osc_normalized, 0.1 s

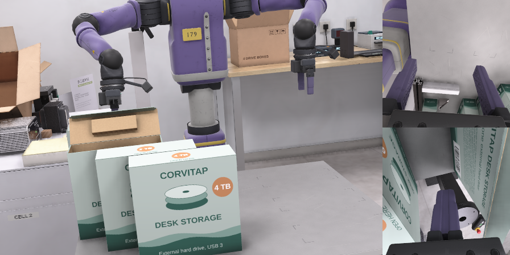R 388 -297 263, 23 -4 -97, 97 1 23, 0. L 311 286 290, 0 0 -100, 100 0 0, 68. Camera 1716 -223 580, -96 10 -26, 12 99 -8

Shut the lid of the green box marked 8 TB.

[0.072, 0.002, 0.025, 0.000, 0.000, 0.000, 0.99, 0.000, 0.000, 0.000, 0.000, 0.000, 0.000, -1.00]
